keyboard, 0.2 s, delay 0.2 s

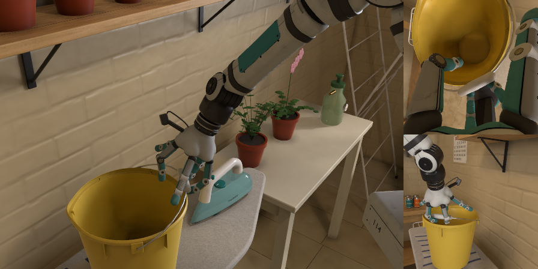R -46 589 803, -43 90 -11, 87 44 22, 59, tips 0 -37 147, 111 -36 131, 22 30 146, -22 30 147, -112 -36 130. Camera 1774, 1 50 87, 100 -2 0

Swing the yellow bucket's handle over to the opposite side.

> a23 r20 s5 i2 l5 x1
